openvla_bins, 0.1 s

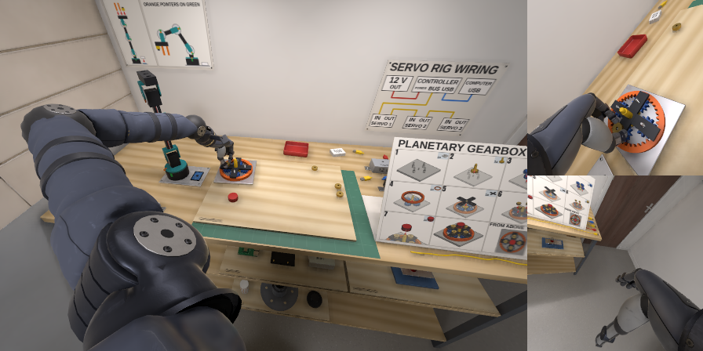R 534 352 12, 0 77 64, 79 -40 47, 96, tips 15 -12 123, 21 106 124, 4 106 125, -13 107 122, -28 104 102. L -144 -50 824, 1 77 64, -51 56 -66, 7, tips 22 -31 124, 15 -62 125, 6 -45 62, -10 -42 56, -22 -41 51. Base. Head 52 40. Camera 546, 0 -77 -64

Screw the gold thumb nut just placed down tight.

128 128 128 128 128 128 255 128 128 128 128 128 128 128 128 128 128 128 128 128 128 128 128 128 129 128 128 128 26 128 129 128 128 127 128 128 128 128 128 128 128 128 128 128 128 128 128 128 128
